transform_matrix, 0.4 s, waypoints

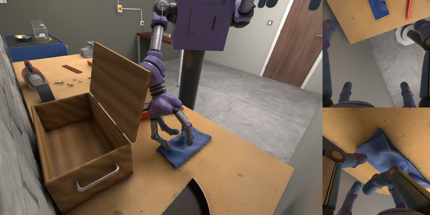R 766 -227 56, 42 35 -84, -64 77 1, 60, tips 0 -40 179, -23 0 138, 0 40 179, -68 0 179. L 685 -7 500, 0 0 -100, -44 -90 0, 195, tips 0 110 179, 110 0 179, 0 -110 179, -110 0 179. Camera 1196 -324 478, -84 7 -54, 5 100 5
right matrix: -0.648 -0.635 0.420 0.766 -0.528 0.772 0.354 -0.227 -0.549 0.008 -0.836 0.056; gripper: 0.060; thumb: 0.000 -0.040 0.179; index: -0.023 0.000 0.138; middle: 0.000 0.040 0.179; ring: -0.068 0.000 0.179
left matrix: 0.899 -0.438 -0.002 0.685 -0.438 -0.899 0.001 -0.007 -0.002 0.000 -1.000 0.500; gripper: 0.195; thumb: 0.000 0.110 0.179; index: 0.110 0.000 0.179; middle: 0.000 -0.110 0.179; ring: -0.110 0.000 0.179

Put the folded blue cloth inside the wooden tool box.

right matrix: -0.730 -0.651 0.208 0.770 -0.622 0.759 0.191 -0.224 -0.282 0.010 -0.959 0.031; index: -0.023 0.000 0.137; ring: -0.067 0.000 0.179
